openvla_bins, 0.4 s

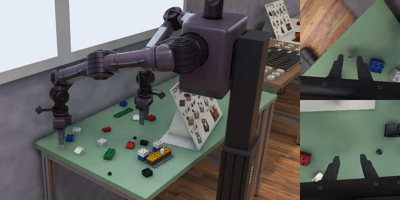R -29 93 1922, -4 92 40, -35 36 -87, 45. L -382 171 1760, -4 92 40, -6 -40 91, 29. Base. Camera 917, 4 -92 -40

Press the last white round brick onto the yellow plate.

128 128 128 128 128 128 103 127 134 130 128 128 128 66 128 128 128
